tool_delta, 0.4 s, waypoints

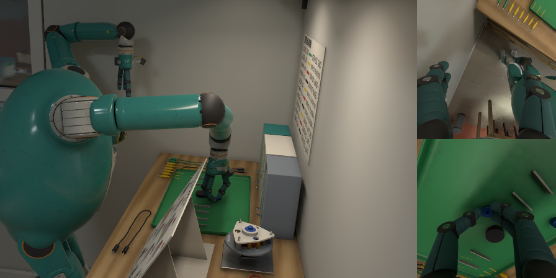R 69 668 1403, 0 100 -1, -80 0 -59, 14, tips 0 -17 146, 12 14 147, -12 15 147. L -311 392 1759, 0 100 0, 34 0 -94, 126, tips 0 75 145, 12 -74 147, -12 -74 147. Base. Camera 691, 2 31 95, 100 -7 0

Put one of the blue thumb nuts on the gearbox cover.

R500500480500500494486t500511495i500493496m500492496 L499501501500499500500 B500500500
